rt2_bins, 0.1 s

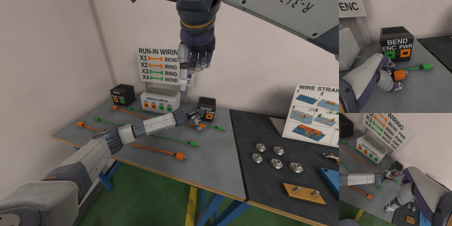R 447 63 382, 0 0 -100, 100 0 0, 72, tips 15 -12 123, 15 106 124, 6 43 74, -10 40 66, -21 39 60. L 692 -14 20, 16 -57 -81, -99 -12 -11, 27, tips 15 -18 125, 15 -76 125, 6 -43 74, -10 -40 66, -22 -39 60. Base. Head 16 36. Camera 134 24 496, 78 22 -59, 28 -96 0

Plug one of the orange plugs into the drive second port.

0 128 128 128 128 128 128 65 128 128 128 128 128 128 128 128 128 128 128 128 128 128 128 128 128 128 128 128 128 207 128 125 128 128 130 128 128 128 128 128 128 128 128 128 128 128 128 128 128 128
